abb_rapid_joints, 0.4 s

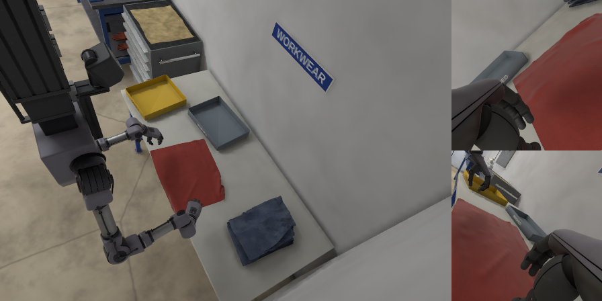R joints -10 31 101 77 -53 -61, 428 -289 932, 22 26 -94, 60 72 34, 41, tips 15 19 125, 23 75 125, 5 75 126, -13 75 121, -34 76 109. L joints -12 -4 107 6 -56 -16, 418 224 904, 5 -1 -100, -98 21 -6, 27, tips 15 -26 124, 22 -68 125, 5 -68 125, -13 -68 122, -33 -69 109. Torso joints 626. Base. Camera 91 -813 2415, 39 43 -81, 86 -48 16
T_ROB_R: MoveAbsJ [-9.6,30.6,101.1,77.4,-53.3,-61.2], vmax, fine, tool0;
T_ROB_R: g_MoveTo 40.9;
T_ROB_R: Set_thumb [15.1,18.9,124.8];
T_ROB_R: Set_index [23.0,75.1,125.4];
T_ROB_R: Set_middle [5.0,74.6,125.8];
T_ROB_R: Set_ring [-13.3,75.1,121.4];
T_ROB_R: Set_little [-34.1,75.8,109.2];
T_ROB_L: MoveAbsJ [-11.8,-4.3,107.0,6.2,-56.1,-16.0], vmax, fine, tool0;
T_ROB_L: g_MoveTo 26.7;
T_ROB_L: Set_thumb [14.8,-25.8,124.2];
T_ROB_L: Set_index [22.3,-67.5,124.9];
T_ROB_L: Set_middle [5.0,-67.6,125.3];
T_ROB_L: Set_ring [-12.6,-67.7,121.7];
T_ROB_L: Set_little [-32.6,-68.5,109.4];
Set_torso [626.0];
Set_base [0.0,0.0,0.0];

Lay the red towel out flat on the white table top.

T_ROB_R: MoveAbsJ [-9.3,30.5,101.0,77.3,-53.4,-61.1], vmax, fine, tool0;
T_ROB_R: Set_thumb [15.2,19.4,124.8];
T_ROB_R: Set_index [23.0,74.4,125.4];
T_ROB_R: Set_middle [5.0,74.0,125.8];
T_ROB_R: Set_ring [-13.3,74.5,121.3];
T_ROB_R: Set_little [-34.0,76.0,109.2];
T_ROB_L: MoveAbsJ [-11.6,-4.3,106.9,6.2,-56.1,-16.0], vmax, fine, tool0;
T_ROB_L: g_MoveTo 27.1;
T_ROB_L: Set_thumb [14.7,-25.7,124.2];
T_ROB_L: Set_index [22.4,-67.6,124.9];
T_ROB_L: Set_middle [5.0,-67.3,125.3];
T_ROB_L: Set_ring [-12.8,-67.2,121.7];
T_ROB_L: Set_little [-32.1,-68.7,109.4];
Set_base [53.9,-8.5,0.0];
